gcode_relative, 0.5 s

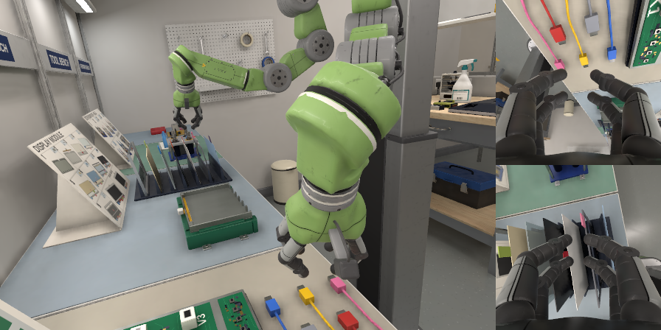R 489 -328 206, 6 -51 -86, -99 4 -9, 15, tips 18 -15 147, 18 16 147, -18 16 147, -18 -16 147. L 339 459 99, -9 -44 -90, 98 -21 0, 31, tips 18 23 146, 18 -23 146, -18 -23 146, -18 22 146. Base. Camera 494 805 371, -18 -94 -30, -97 22 -10

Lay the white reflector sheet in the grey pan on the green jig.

T1 G91 G1 X34.0 Y-3.2 Z-31.6 A-2.2 B3.6 C7.3 S15.1
